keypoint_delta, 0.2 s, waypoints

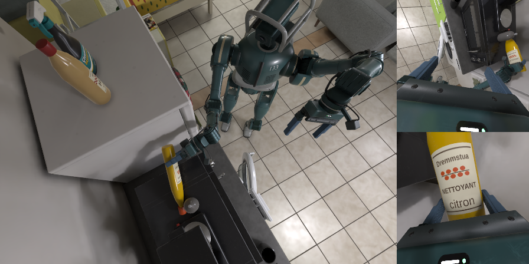R -178 805 132, -86 18 -48, 4 -91 -41, 83. L 314 648 199, -30 87 -39, -95 -32 1, 110. Camera 1215, -7 95 31, 100 7 0

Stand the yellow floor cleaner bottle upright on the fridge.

R510497508501492494500505502 L500499501501501500501501500
